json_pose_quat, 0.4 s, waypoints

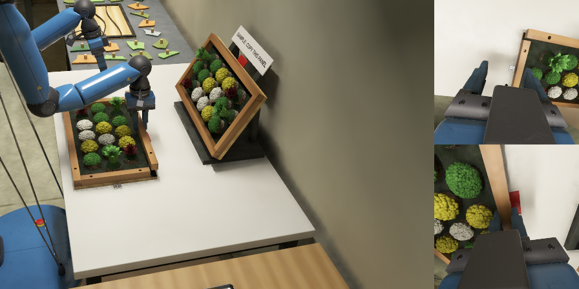R 464 -114 53, 0 0 -100, 100 0 0, 22. L 379 176 145, 23 -3 -97, 0 -100 3, 72. Base. Camera 172 -1651 1027, 29 78 -55, 95 -30 8
{"right": {"position": [0.464, -0.114, 0.053], "rotation": [0.000, 0.707, 0.707, 0.000], "gripper": 0.022}, "left": {"position": [0.379, 0.176, 0.145], "rotation": [0.016, 0.993, 0.000, 0.117], "gripper": 0.072}, "base": [0.000, 0.000, 0.000]}

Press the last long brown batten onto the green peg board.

{"right": {"position": [0.461, -0.113, 0.045], "gripper": 0.009}, "left": {"position": [0.379, 0.175, 0.146]}}
